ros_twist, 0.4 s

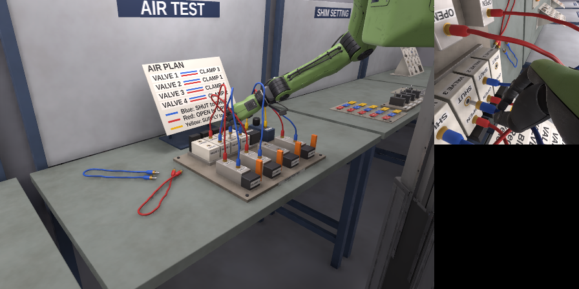R 397 -479 994, 56 -58 -59, 67 74 -10, 0, tips 20 38 124, 21 57 125, 6 33 91, -11 40 109. Base. Camera 387 609 1361, 5 -92 -39, -100 -6 0

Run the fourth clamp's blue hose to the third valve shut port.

twist: {linear: {x: 0.001, y: -0.001, z: -0.013}, angular: {x: -0.02, y: -0.01, z: -0.06}}
gripper: {position: 0.000}
thumb: {thumb_x: 0.000, thumb_y: 0.000, thumb_z: 0.000}
index: {index_x: 0.000, index_y: 0.000, index_z: 0.000}
middle: {middle_x: 0.000, middle_y: 0.000, middle_z: 0.000}
ring: {ring_x: 0.000, ring_y: 0.000, ring_z: 0.000}
cmd_vel: {linear: {x: 0.000, y: 0.000}, angular: {z: 0.000}}
